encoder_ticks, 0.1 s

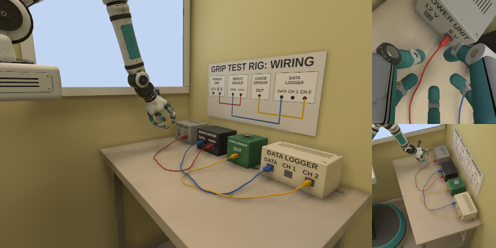R joints -16 41 121 12 -20 103, 622 146 134, 61 10 -78, -10 -97 -20, 50, tips 0 -33 147, 33 -11 147, 19 26 147, -20 27 147, -31 -10 147. Torso joints 794. Camera 100 -670 315, 61 77 -20, 79 -62 1
1863,2511,3424,2185,1816,3223,50,0,-33,147,33,-11,147,19,26,147,-20,27,147,-31,-10,147,794

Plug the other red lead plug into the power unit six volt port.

1873,2454,3439,2080,1934,3265,50,0,-33,147,32,-11,147,19,26,147,-21,28,147,-31,-10,147,794
